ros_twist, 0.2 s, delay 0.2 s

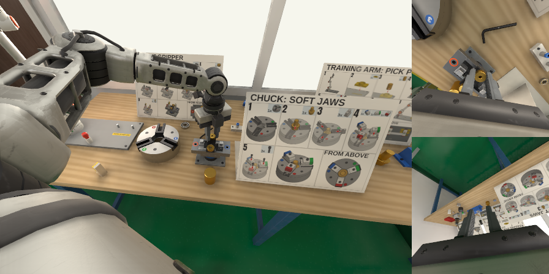R 280 -411 330, 57 0 -82, 0 100 0, 26. L 472 210 97, 0 0 -100, 80 -59 0, 23. Base. Head 29 46. Camera 111 38 498, 61 34 -72, 48 -88 0

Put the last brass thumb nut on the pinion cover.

right_twist: {linear: {x: 0.000, y: 0.000, z: 0.000}, angular: {x: 0.00, y: 0.00, z: 0.00}}
right_gripper: {position: 0.026}
left_twist: {linear: {x: -0.003, y: 0.002, z: 0.001}, angular: {x: 0.00, y: 0.01, z: 2.17}}
left_gripper: {position: 0.038}
cmd_vel: {linear: {x: 0.000, y: 0.000}, angular: {z: 0.00}}
head: {pan: 0.00, tilt: 0.00}
